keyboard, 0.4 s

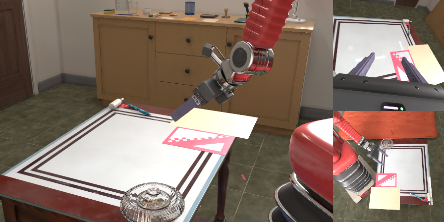R 65 390 995, -49 68 54, 66 -12 74, 92. Camera 1195, 0 37 93, 100 -1 0

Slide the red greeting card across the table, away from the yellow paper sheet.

> d37 f50 w73 k4 e10 j3 x8
